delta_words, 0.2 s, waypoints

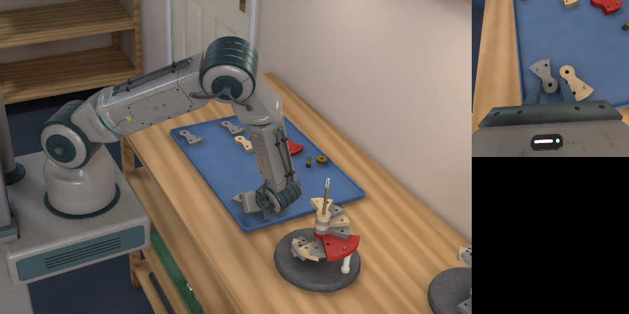R 82 1002 1276, -21 71 67, 95 0 30, 35. Base. Camera 1024, 2 56 83, 100 -3 0

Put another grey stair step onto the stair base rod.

R right 0 tipnear 1 ccw 1 close 14 B500500500
